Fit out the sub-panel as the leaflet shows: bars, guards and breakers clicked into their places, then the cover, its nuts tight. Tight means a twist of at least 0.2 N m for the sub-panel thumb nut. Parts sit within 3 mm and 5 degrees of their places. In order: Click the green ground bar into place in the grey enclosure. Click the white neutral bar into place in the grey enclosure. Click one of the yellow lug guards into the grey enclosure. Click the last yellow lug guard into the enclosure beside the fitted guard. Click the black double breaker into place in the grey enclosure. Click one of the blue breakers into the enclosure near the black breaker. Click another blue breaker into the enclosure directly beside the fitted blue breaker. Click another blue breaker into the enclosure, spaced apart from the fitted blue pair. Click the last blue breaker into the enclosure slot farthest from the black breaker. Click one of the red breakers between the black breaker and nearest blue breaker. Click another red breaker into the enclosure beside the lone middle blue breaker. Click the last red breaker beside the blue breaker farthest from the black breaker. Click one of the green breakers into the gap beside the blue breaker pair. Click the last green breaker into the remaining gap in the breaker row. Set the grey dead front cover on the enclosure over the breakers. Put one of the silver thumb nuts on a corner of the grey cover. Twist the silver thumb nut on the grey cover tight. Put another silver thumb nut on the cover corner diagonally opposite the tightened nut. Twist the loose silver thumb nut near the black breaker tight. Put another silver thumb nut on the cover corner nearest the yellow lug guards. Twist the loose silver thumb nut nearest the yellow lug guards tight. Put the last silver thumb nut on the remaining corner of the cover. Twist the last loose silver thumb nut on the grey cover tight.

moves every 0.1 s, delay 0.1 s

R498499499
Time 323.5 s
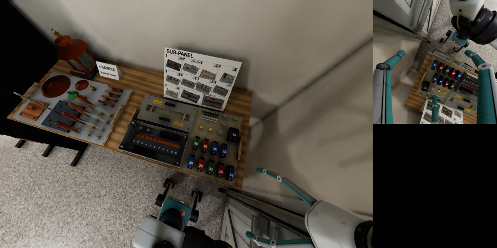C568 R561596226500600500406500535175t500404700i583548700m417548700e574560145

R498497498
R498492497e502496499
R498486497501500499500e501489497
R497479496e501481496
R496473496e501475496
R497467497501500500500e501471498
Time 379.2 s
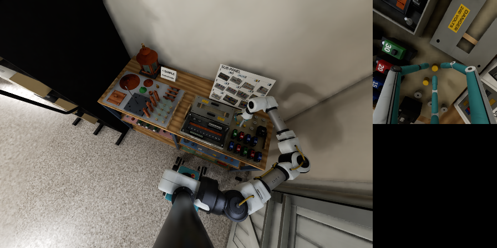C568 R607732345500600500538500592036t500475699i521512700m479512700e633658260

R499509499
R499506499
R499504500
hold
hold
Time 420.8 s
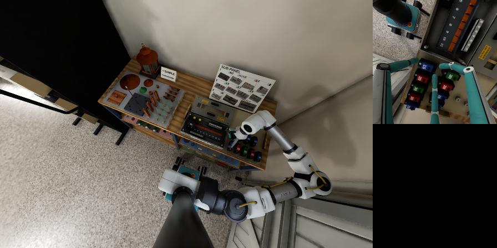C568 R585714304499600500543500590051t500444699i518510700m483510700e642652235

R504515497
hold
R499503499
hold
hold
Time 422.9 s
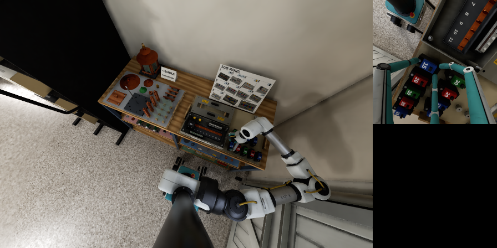C568 R587726302500600500538500592039t500452699i513507700m488507700e643656234

Rt500512500i496497499m504497499
Rt500517499i494495498m506495498
Rt500522498i492493497m508493497
Rt500524497i490490496m509490497
Rt500525495i489485494m510485495
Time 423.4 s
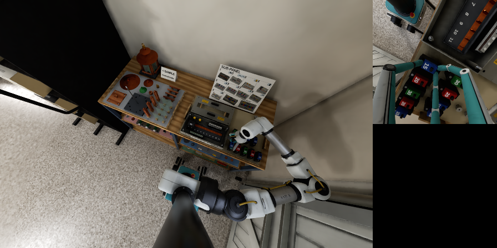C568 R587726302500600500538500592031t500459700i509509701m491509701e643656234

Rt500526495i488481493m511481494
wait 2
R499492499
R499483499e500491499
R498470499
R498460500
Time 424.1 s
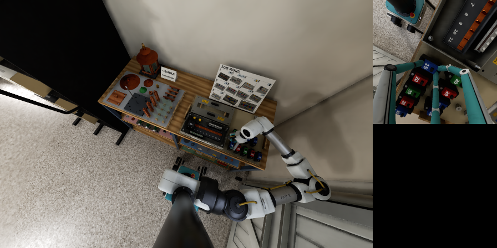C568 R587723302500600500538500592030t500460700i508509701m492508701e642653234

R494449502
R487443506
R472449515
R457460524
R445474532e479487564
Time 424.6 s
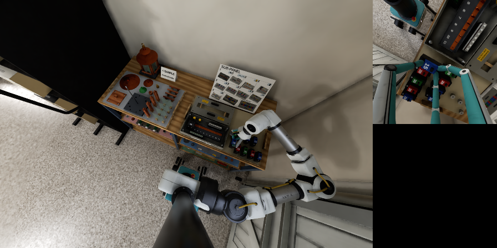C568 R582704305500600500538500592030t500460700i508508701m492508701e640647244

R439484535e474489567
R436491536e469492567
R435495535e465494564
R435497536e462496561
R436499536e459496557
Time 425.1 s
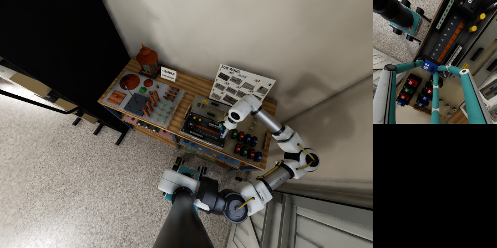C568 R559699319500600499538501592030t500460700i508508701m492508701e627643271

R436501536
R438503534
R444506530
R452509525
R465512519
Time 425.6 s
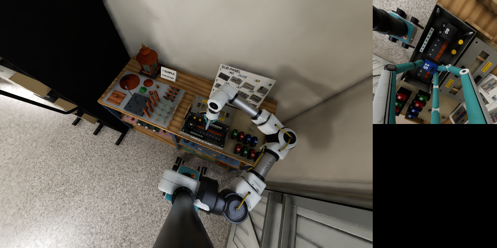C568 R536700332501600499538501592030t500460700i508508701m492508701e609642291

R476513513
R486510507
hold
hold
hold
